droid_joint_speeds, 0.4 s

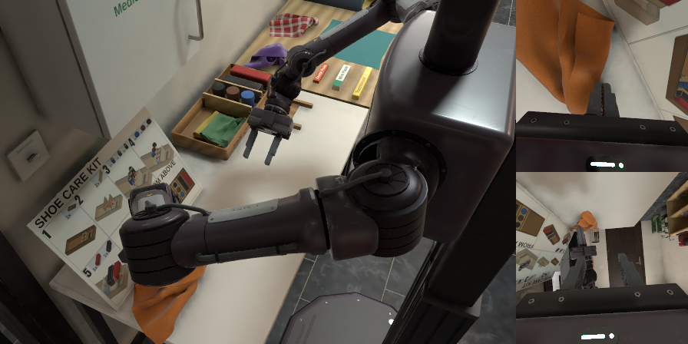R joints 55 68 -91 103 -27 34 35, 409 -124 946, 0 88 -47, -100 0 0, 49. L joints 79 30 -122 78 -46 -4 12, 509 179 802, 8 -5 -100, 78 -62 10, 2. Torso joints 822. Base. Camera 80 614 1781, 27 -61 -74, -91 -41 0

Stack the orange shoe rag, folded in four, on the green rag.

[0.00, 0.00, 0.00, 0.00, 0.00, 0.00, 0.00, 0.55, 0.19, 0.13, 0.07, 0.29, -0.17, 0.00, 0.19, 0.97, -0.002, 0.000, 0.000, 0.000]
